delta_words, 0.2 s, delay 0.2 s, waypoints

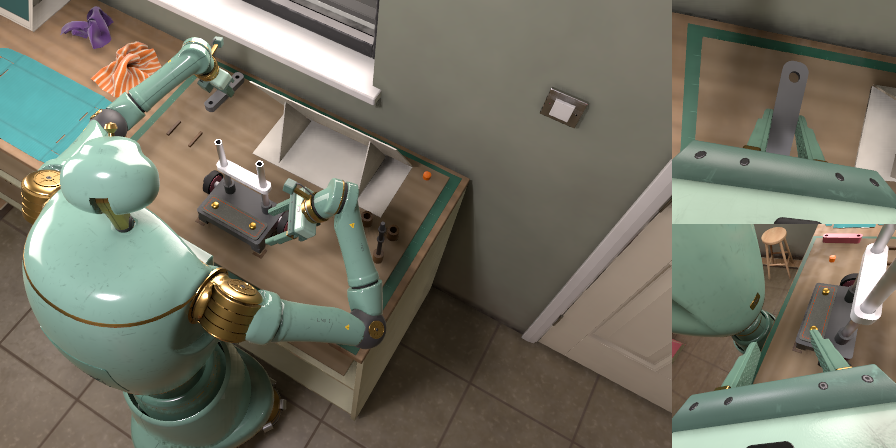R -144 1258 689, -76 65 2, 3 0 100, 70. L -321 1368 1206, 20 94 28, 82 0 -58, 31. Base. Camera 2248, 0 88 48, 100 0 0

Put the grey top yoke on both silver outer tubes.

R up 1 tipaway 0 L left 30 up 70 near 50 cw 16 close 31 B500500500
